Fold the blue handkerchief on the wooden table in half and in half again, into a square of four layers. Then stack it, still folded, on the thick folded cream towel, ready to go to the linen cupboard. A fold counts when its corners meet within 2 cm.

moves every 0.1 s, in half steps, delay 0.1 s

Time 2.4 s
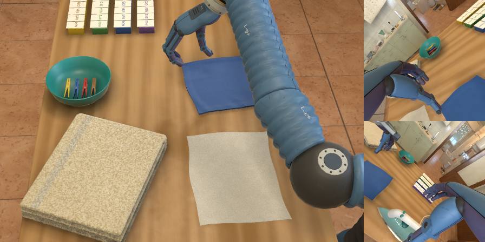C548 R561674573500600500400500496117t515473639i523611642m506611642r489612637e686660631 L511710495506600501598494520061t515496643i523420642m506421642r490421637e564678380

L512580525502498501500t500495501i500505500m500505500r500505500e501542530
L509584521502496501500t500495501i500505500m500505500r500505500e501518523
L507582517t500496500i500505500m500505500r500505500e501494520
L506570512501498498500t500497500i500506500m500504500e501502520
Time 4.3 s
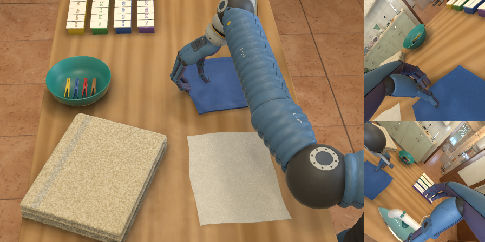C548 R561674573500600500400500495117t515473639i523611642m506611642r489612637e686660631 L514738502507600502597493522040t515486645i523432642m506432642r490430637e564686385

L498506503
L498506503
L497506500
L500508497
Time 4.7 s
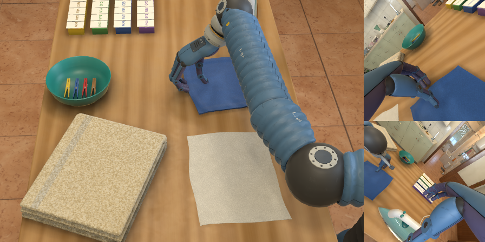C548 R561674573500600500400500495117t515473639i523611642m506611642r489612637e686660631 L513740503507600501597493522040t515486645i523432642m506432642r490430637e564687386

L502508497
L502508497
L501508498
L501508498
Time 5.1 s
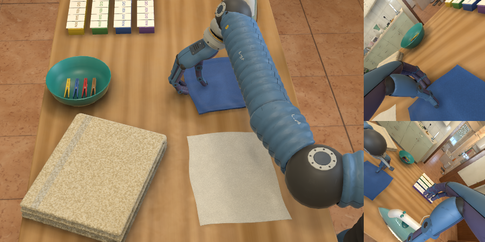C548 R561674573500600500400500496117t515473639i523611642m506611642r489612637e686660631 L512742503507600501597493522040t515486645i523432642m506432642r490430637e564688386

L501508498
L501496498t500499500
hold
hold
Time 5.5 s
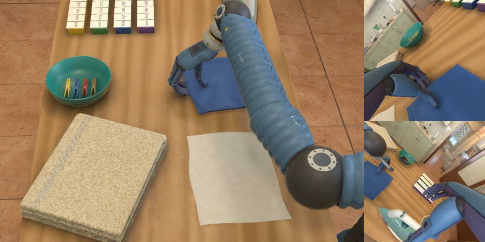C548 R561674573500600500400500496117t515473639i523611642m506611642r489612637e686660631 L512743503507600501597493522041t515487644i523432642m506432642r490430637e564689387

hold
Lt500498500
hold
Li500501500m500501500r500501500
L504498498m501500500r500504500
L504500498t500494501i500504499m500502500r500507500
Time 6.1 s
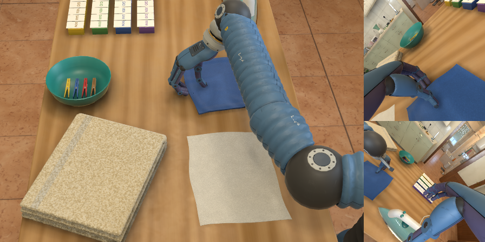C548 R561674573500600500400500496117t515473639i523611642m506611642r489612637e686660631 L512743503507600501597493522039t515486644i523432642m506432642r490431637e564689387

Lt501487501i500507498m500503499
L501500498t501482501i499509498m500505499
L501502498i499507498r500502500
Lt501486500i499506499m500505499r500504500
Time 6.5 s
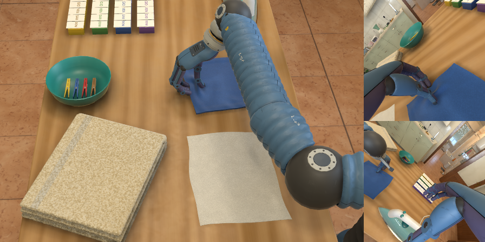C548 R561674573500600500400500496117t515473639i523611642m506611642r489612637e686660631 L513743503507600501597493522024t515477645i522440640m506436641r490437637e564689387

Lt501488499i500505499m500505499r500505500
L500502497t501488500i500504500m500505500r500505500
Lt501488500i500505500m500505500r500505500
Lt501489500i500505500m500505500r500505500
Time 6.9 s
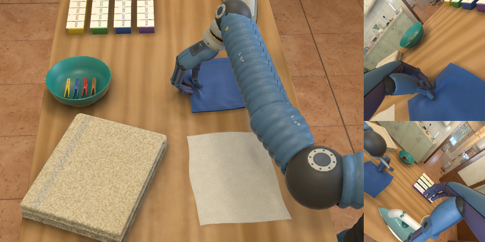C548 R561674573500600500400500495117t515473639i523611642m506611642r489612637e686660631 L513743503507600501597493522010t515469645i522446640m506442641r490443637e564689387

Lt501489499i500505499m500505499r500505500
Lt501488499i500505499m500504500
Lt501488499i499505499m500504500r500503500
Lt501488499i499506499r500503500
Lt501487498i499506498m500504499
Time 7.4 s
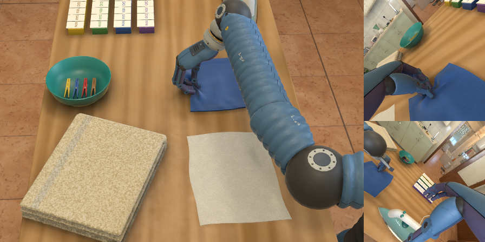C548 R561674573500600500400500495117t515473639i523611642m506611642r489612637e686660631 L513743503507600501597493522004t514466645i522449640m506447641r490449637e564689387

L501500496i499506498r500502500
Lt502486498i499507498r500502500
L502502497t502485499i499508498m500504499r500503500
Lm499505499
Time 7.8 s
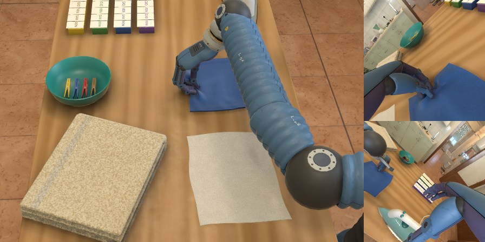C548 R561674573500600500400500496117t515473639i523611642m506611642r489612637e686660631 L512743503507600501597493522002t514466644i522449641m506448641r490451637e564689386

hold
Li499508497
L501502498
hold
L504488498500500503500t501484498
L510466500499500509500
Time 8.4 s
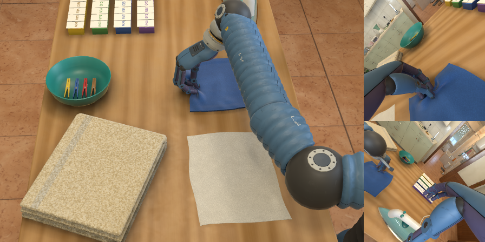C548 R561674573500600500400500495117t515473639i523611642m506611642r489612637e686660631 L512743503506600501597493522001t515466644i523451641m505450641r490454637e564689386

L520444502496500517500
L540430506495500524500r500501500e500454507
L557432506493500527500i498508497m500505498e501450513
L574448510492500529500e502460521
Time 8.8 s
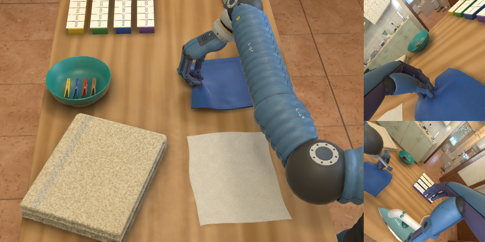C548 R561674573500600500400500496117t515473639i523611642m506611642r489612637e686660631 L516733504496600499597504523001t515466644i523450641m505449641r490454637e564683386

L586470514493500527500t501484498e503472527
L588498514493500527500e503488534
L582516512494500525500e503498537
L574530510495500518500r500501500e504510540
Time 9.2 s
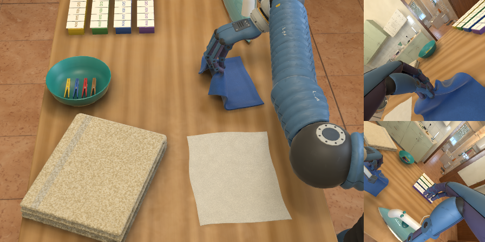C548 R561674573500600500400500495117t515473639i523611642m506611642r489612637e686661631 L533728506473596494594528522001t514465644i523450642m505449642r490455637e565676391

L560534508496500512500i498509496e503516537
L547540506497500508500t502484498e502524531
L535542505499500504500e503536527
L522532503499500502500e503552517
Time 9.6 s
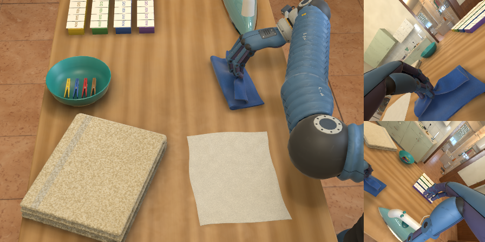C548 R561674573500600500400500495117t515473639i523611642m506611642r489612637e686661631 L543735508465593492591536521001t514465644i523450642m505449642r490456637e565678395

L512522501500500497500i499509497m500505498e503560510
L506512499501500491500t501491500i499505498m500503499r499497500
L504500498505500486500t501500501i500500499m501500500r499493500
L504498498504500483500t500506501i500495500m500496500r500490500
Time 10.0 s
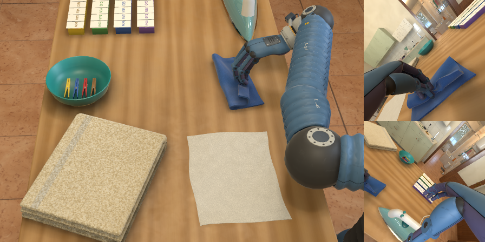C548 R561674573500600500400500496117t515473639i523611642m506611642r489612637e686660631 L546740509466594492592534521001t515465644i523450642m506449642r490455637e565688396

L504498498504500481500t500504500i500497500m500498500r500494500
L503496500504500481500t500507500i500494501m500495500r500494500
L503496500505500482500t500504500i500497500m500498500e500510497
L504496498504500483500t500506500i500495500m500495500r500494500
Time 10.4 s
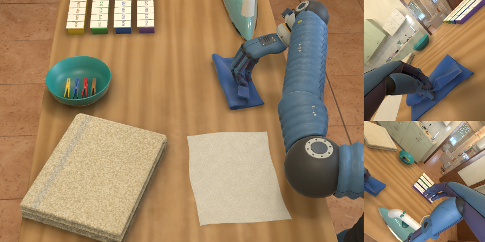C548 R561674573500600500400500496117t515473639i523611642m506611642r489612637e686660631 L547741509479598495595521522010t515471644i523446642m506446642r489446637e565691393

L504496498504500483500t500502500i500498500m500498500r500498500e500496497
L503496500504500483500t500504500i500495500m500495500r500495500e500486500
L506494499504500483500i500497500r500498500e500486500
L506496499504500483500t500506500i500493500m500493500r500494500e499490502
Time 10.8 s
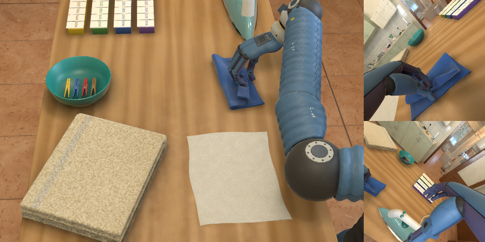C548 R561674573500600500400500496117t515473639i523611642m506611642r489612637e686660631 L548741510491600498597509522019t515475644i523441642m506441642r489441637e565690392

L506496499503500485500t500502500i500497500m500497500r500498500e499488502
L506494499502500487500t500505500i500494500m500494500r500495500e499486502
L507492500504500488500t500503500m500496500r500498500e500484503
L510494500504500488500t500506500i500493500m500493500r500494500e500484503
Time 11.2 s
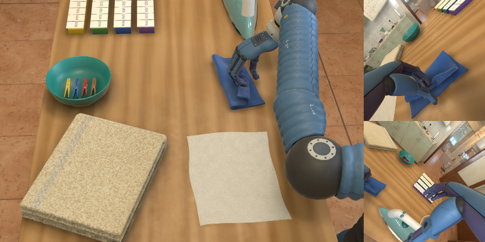C548 R561674573500600500400500496117t515473639i523611642m506611642r489612637e686661631 L550740510502600500597498522030t515480644i523435642m506435642r489436637e564686390

L516488502504500491500t500503500i500496500m500496500r500497500e500484510
L534482504501500496500t500505500i500494500m500494500r500495500e501492513
L541472507i500497500m500498500e502482518
L533454506t500506499i500497500m500498500r500495500e503450517
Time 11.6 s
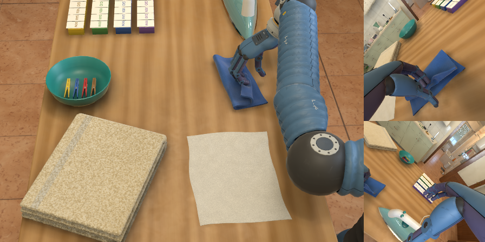C548 R561674573500600500400500496117t515473639i523611642m506611642r489612637e686660631 L555738511509600502597491522044t514486644i523427642m506427642r489430637e564682391

L518452503i500499500e504438512
L508470499i500501500e502466511
Lt500502500i500501500e501492508
L500498497
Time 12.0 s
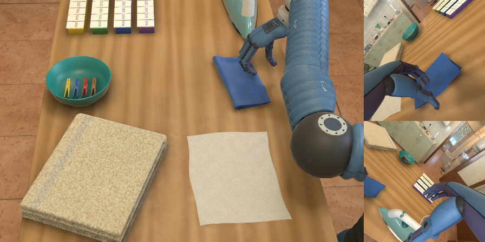C548 R561674573500600500400500496117t515473639i523611642m506611642r489612637e686661631 L559732512508600502597491522048t515489644i523426642m506426642r489426637e565673392

hold
L503496500500502500500
L494490508501520498500
L482484519500542497500m500501500
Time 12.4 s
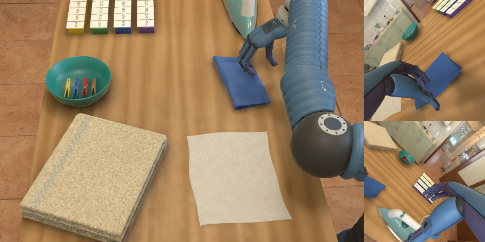C548 R561674573500600500400500496117t515473639i523611642m506611642r489612637e686660631 L558731512509600502597491522050t514491644i523427642m506426642r489426637e565673392

L475484524500556497500
L476486527500562497500t500499500i500501500e499500494
L474490526500562497500e499504494
L477492525500562497500e499510494
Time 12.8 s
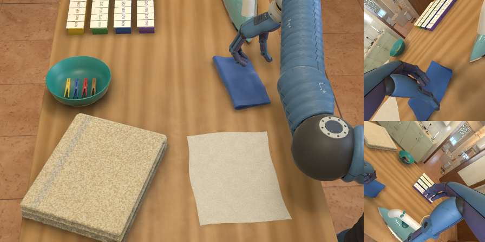C548 R561674573500600500400500496117t515473639i523611642m506611642r489612637e686660631 L553729517511599496597489480049t514490644i523427642m506427642r489426637e565672389

L478494524501562498500
L480496525501562498500r500501500
L477500525500562497500
L477504525500562497500
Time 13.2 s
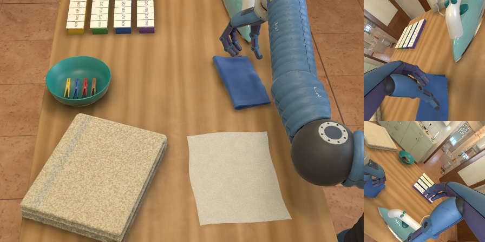C548 R561674573500600500400500496117t515473639i523611642m506611642r489612637e686660631 L549728522510599491582487444048t515490644i523427642m506427642r489426637e564674388

L477516525501560496500e501538520
L477524525501560496500e502542528
L478532524501558498500e503548534
L483532520501552498500
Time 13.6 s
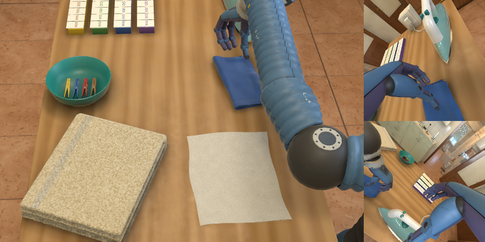C548 R561674573500600500400500495117t515473639i523611642m506611642r489612637e686660631 L542733528507599486544484412048t515490644i523427642m506427642r489427637e565683392

L490522510501534498500
L498508503
L501498498502504501500
hold
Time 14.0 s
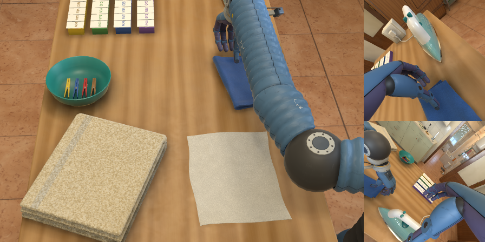C548 R561674573500600500400500495117t515473639i523611642m506611642r489612637e686660631 L540737530505599485526484405048t514490644i523427642m506427642r489427637e565687395

hold
hold
L505500496
L506504495499500502500
L506506495
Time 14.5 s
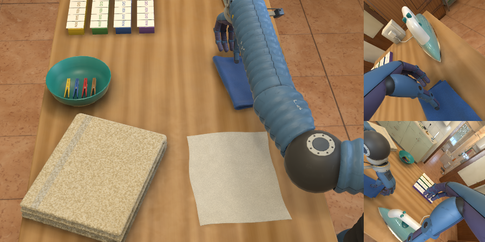C548 R561674573500600500400500496117t515473639i523611642m506611642r489612637e686660631 L540738530504599485525485404048t514490644i523427642m506427642r489427637e565688394

L508506496
L508508496
L504508498
L501508498
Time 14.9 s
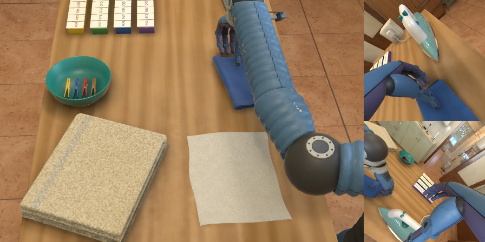C548 R561674573500600500400500495117t515473639i523611642m506611642r489612637e686661631 L541740530504599485525484404048t514490644i523427642m506427642r489427637e565689394

L501506498
L504506498
L504508498
L501508498
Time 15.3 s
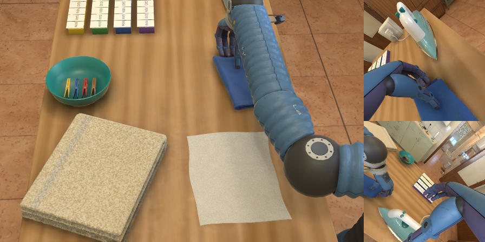C548 R561674573500600500400500495117t515473639i523611642m506611642r489612637e686661631 L541742530504599485525484404048t514490644i523428642m506427642r489427637e565690394

L502494497
L502494497
Lt501500500
hold
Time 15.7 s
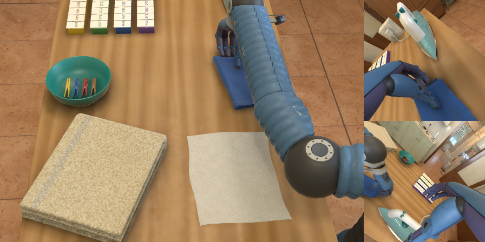C548 R561674573500600500400500496117t515473639i523611642m506611642r489612637e686661631 L541742530504599485525484404048t514490644i523428642m506427642r489427637e565690393

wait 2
Lt500496500i500503500m500503500r500503500
Lt500497501i500501500m500501500r500506500
Lt500491501i500504499m500502499
L501498498t500485501i499508498m500504499r500505500
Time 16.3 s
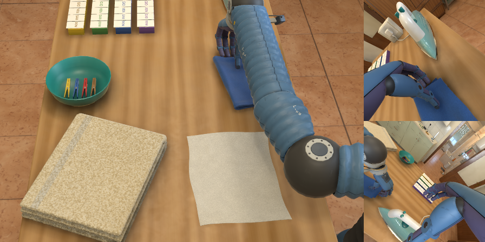C548 R561674573500600500400500495117t515473639i523611642m506611642r489612637e686661631 L541742530504599485525484404044t515488644i523429642m506429642r489430637e565690394

L501500498t500483501i499509498m500505499
L502502497i499507499m500505499r500503500
L502502497t500493500i500504500m500505500r500505500
Lt501498500i501501501r500505500
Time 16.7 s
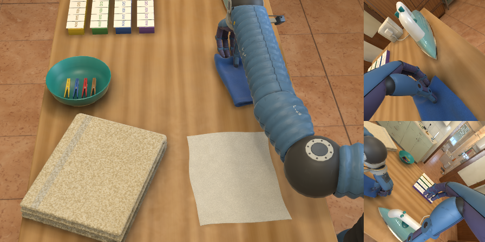C548 R561674573500600500400500496117t515473639i523611642m506611642r489612637e686660631 L541742529504599484525484404024t515475645i522438640m506434641r489435637e565690393

L501504498t501500500m500502501r500504500
Lm500501501r500503500
Lt500500499
L502502497t500502500i500498501m500499500r500498500
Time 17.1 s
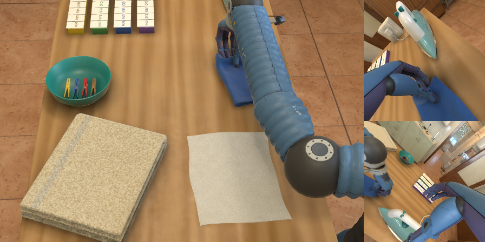C548 R561674573500600500400500496117t515473639i523611642m506611642r489612637e686661631 L541743530504599484525484404024t515476645i523439641m506437642r489441637e565690394

Lt500505500i500496501m500498500r500494500
Lt500506500i500496501m500497500r500493500
Lt500506499
Lt500505499
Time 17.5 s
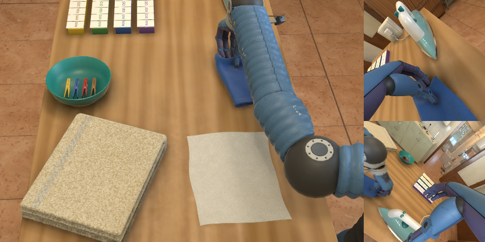C548 R561674573500600500400500496117t515473639i523611642m506611642r489612637e686661631 L541743530504599484525484404031t514481645i523436642m506435642r489435637e565690394

Lt501500500i500499500r500503500
L502502497t501493501i500502500m500502500r500506500
Lt501487501i499506499m500504499
Lt501482500i499508498m500505498
Lt501483500i499507498
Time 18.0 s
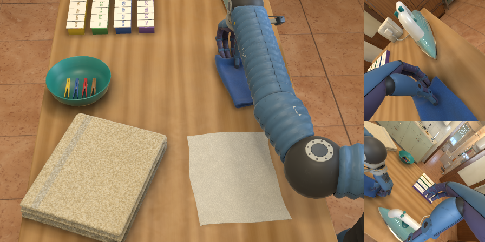C548 R561674573500600500400500495117t515473639i523611642m506611642r489612637e686661631 L541743529504599485525484404026t515479645i522439641m506437641r489439637e565691393

L503504500t501484500i500505499m500504500r500502500
Lt501486499i500505499m500504500r500504500
Lt501486499m500504500r500505500
L501504498t502486499i500504499m500504499r500504500
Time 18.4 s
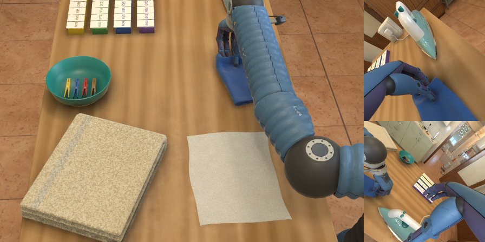C548 R561674573500600500400500496117t515473639i523611642m506611642r489612637e686660631 L542743529504599484525484404013t514471645i522446640m506441641r489442637e565690394

Lt502486499i500505500m500504500r500504500
L501502498i499506499m500504500r500504500
Lt501486499i499506499m500504500
Lt501485499i499506499m500504500r500503500
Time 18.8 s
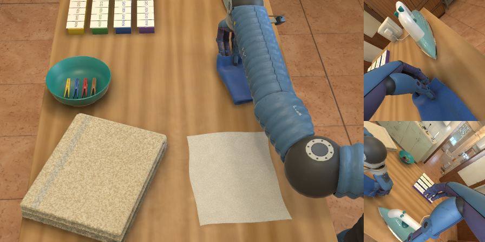C548 R561674573500600500400500496117t515473639i523611642m506611642r489612637e686661631 L542742529504599484525484404007t515468644i522447640m506445641r489447637e565690394

Li499506498
Lt502484499i499507498m500504499r500502500
Lr500502500
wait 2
L503474492510502503500
L506452485521502505500e494490459
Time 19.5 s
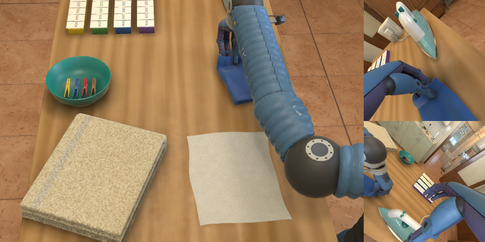C548 R561674573500600500400500496117t515473639i523611642m506611642r489612637e686661631 L542742530504599485525485404005t514468644i522449641m506446641r489451638e565691392

L509434470528500505500e494486432
L514430456531500508500m500504498e497500414
L518442439534500507500e502524396
L523464426534500507500
